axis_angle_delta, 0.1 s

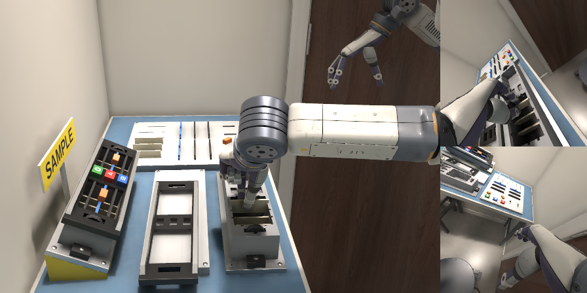R 332 44 138, -20 2 -98, 71 69 -13, 96, tips 15 -12 123, 21 106 124, 4 106 125, -13 107 122, -28 104 102. L 156 535 49, 8 4 -100, -87 48 -5, 1, tips 14 -39 125, 24 -54 126, 6 -55 125, -10 -43 56, -22 -42 51. Base. Camera -352 943 470, 74 -51 -44, -56 -83 1

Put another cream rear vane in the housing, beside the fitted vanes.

left position: 0.0 0.0 0.0; gripper: 1.0; thumb: 0.0 0.5 0.0; index: 0.0 -0.6 0.0; middle: 0.0 -0.5 0.0; ring: 0.0 0.1 0.1; little: 0.0 0.1 0.2
base: 0.0 0.0 0.0
